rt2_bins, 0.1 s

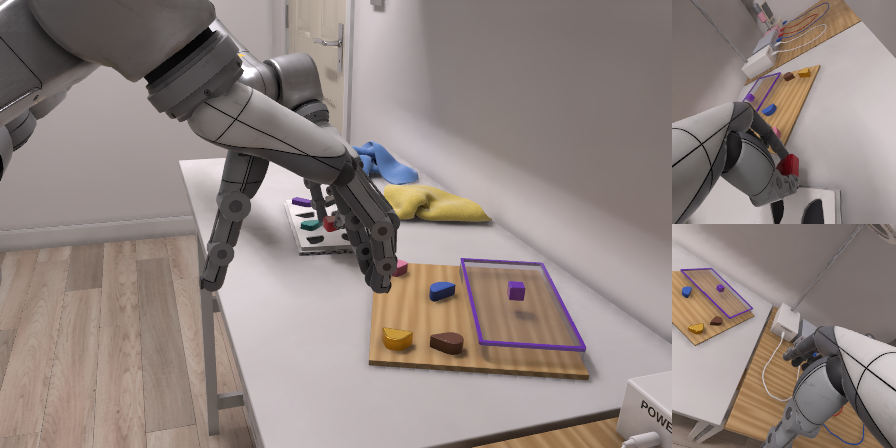R 503 -328 1023, 0 1 -100, 100 0 0, 104, tips 9 -10 133, 25 112 135, 7 113 135, -11 113 131. L 600 174 869, 3 -3 -100, -57 82 -4, 11, tips 16 -33 134, 17 -72 135, 7 -48 68, -11 -46 61. Base. Camera 469 -773 1235, 14 92 -37, 99 -14 2

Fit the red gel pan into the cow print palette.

0 128 128 128 128 128 128 0 128 128 128 128 128 128 128 128 128 128 128 128 124 136 125 128 128 131 255 128 128 128 128 128 128 128 128 128 128 128 128 128 128 128
